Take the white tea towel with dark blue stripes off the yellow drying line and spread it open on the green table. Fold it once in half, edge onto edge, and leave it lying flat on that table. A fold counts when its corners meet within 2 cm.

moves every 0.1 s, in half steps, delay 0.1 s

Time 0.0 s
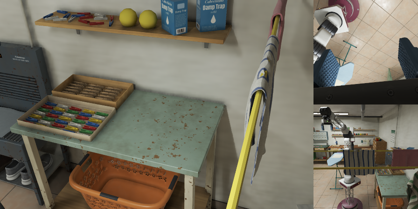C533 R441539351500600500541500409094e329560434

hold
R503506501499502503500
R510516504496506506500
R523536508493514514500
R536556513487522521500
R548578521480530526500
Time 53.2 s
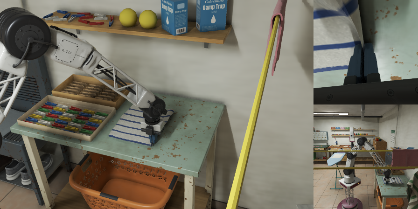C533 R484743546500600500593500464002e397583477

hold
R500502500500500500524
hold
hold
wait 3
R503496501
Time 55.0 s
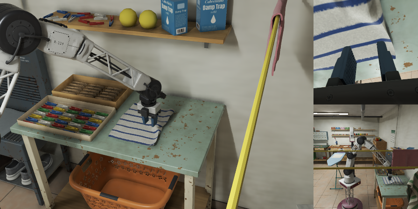C533 R477727565500600500584500446035e389581481

R446490614500536500500
R447496611502534499504
R451502610502532499500
R455510608501530502504
R455512608501530502500
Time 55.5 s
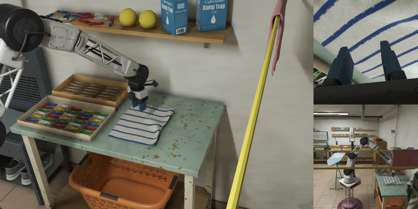C533 R464726595501600500563499422048e386586496

R456514606500528500504
R456514601502526499500
R464514585502522499500
R476508560503516501500
R486504534501508502500
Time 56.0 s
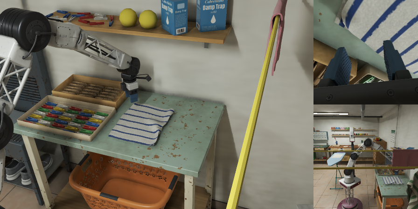C533 R453730620500600500543499410052e385593510

R497502512500504500500e503498512
hold
R500500500
hold
hold
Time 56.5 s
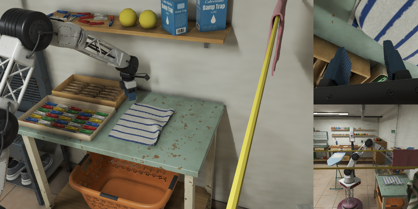C533 R452730623500600500540500409052e386592512

hold
R507504495500500500496
R514510492500500500482
R522518486
R532524482500500500474
R536530478
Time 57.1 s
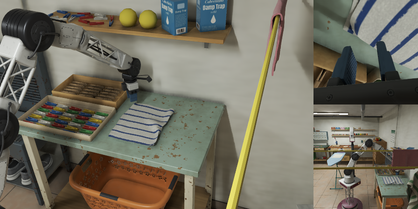C533 R457733620500600500540500408020e388594512

R535532481500500500495
R528534488
R517536499
R505534511
R496526521
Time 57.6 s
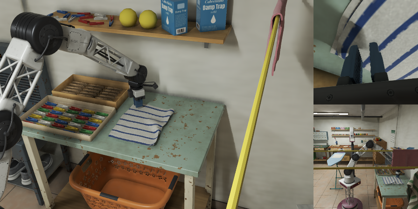C533 R462742619500600500540500408015e394598515

R488512529
R485504532
R485500532
R485502532
R485500532
